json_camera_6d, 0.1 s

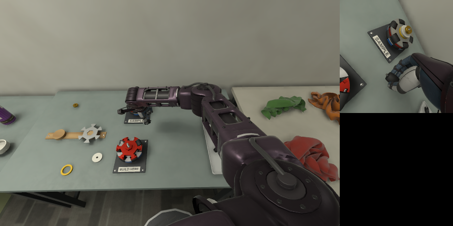R -116 38 720, 23 81 53, -14 -51 85, 18, tips 12 23 104, 20 54 106, 5 54 105, -8 36 47, -19 35 43. Base. Head -31 50. Camera 690, 0 -64 -77
{"arm": {"position": [-0.116, 0.038, 0.720], "rotation": [-0.963, 0.270, 0.008, -0.137, -0.515, 0.846], "gripper": 0.018, "thumb": [0.012, 0.023, 0.104], "index": [0.020, 0.054, 0.106], "middle": [0.005, 0.054, 0.105], "ring": [-0.008, 0.036, 0.047], "little": [-0.019, 0.035, 0.043]}, "base": [0.000, 0.000, 0.000], "head": [-0.537, 0.874]}

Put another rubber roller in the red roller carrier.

{"arm": {"position": [-0.158, 0.067, 0.700], "rotation": [-0.976, 0.203, 0.084, -0.033, -0.512, 0.858], "gripper": 0.003, "thumb": [0.014, 0.038, 0.100], "index": [0.019, 0.046, 0.103], "middle": [0.005, 0.047, 0.103], "ring": [-0.008, 0.036, 0.047], "little": [-0.018, 0.035, 0.042]}, "base": [0.000, 0.000, 0.000], "head": [-0.536, 0.874]}
